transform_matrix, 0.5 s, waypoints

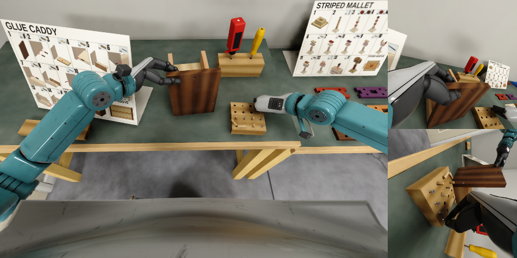R 499 -243 856, 64 -10 -76, 16 99 0, 0, tips 15 39 123, 17 50 125, 6 45 62. L 493 52 993, 6 -89 -45, -100 -9 4, 11, tips 17 -34 124, 22 -60 125, 5 -61 124. Base. Head 0 62. Camera 124 0 1364, 47 0 -88, 0 -100 0
right matrix: -0.755 0.159 0.636 0.499 0.120 0.987 -0.105 -0.243 -0.644 -0.003 -0.765 0.856; gripper: 0.000; thumb: 0.015 0.039 0.123; index: 0.017 0.050 0.125; middle: 0.006 0.045 0.062
left matrix: 0.072 -0.995 0.064 0.493 -0.449 -0.090 -0.889 0.052 0.890 0.035 -0.454 0.993; gripper: 0.011; thumb: 0.017 -0.034 0.124; index: 0.022 -0.060 0.125; middle: 0.005 -0.061 0.124
base: 0.000 0.000 0.000
head: 0.000 1.084

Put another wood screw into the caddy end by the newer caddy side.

right matrix: -0.756 0.159 0.636 0.499 0.120 0.987 -0.104 -0.243 -0.644 -0.003 -0.765 0.859; thumb: 0.015 0.042 0.124; index: 0.016 0.051 0.125; middle: 0.006 0.044 0.075
left matrix: 0.076 -0.995 0.064 0.495 -0.453 -0.092 -0.887 0.052 0.888 0.039 -0.457 0.989; gripper: 0.000; thumb: 0.022 -0.076 0.099; index: 0.019 -0.030 0.110; middle: 0.005 -0.046 0.117
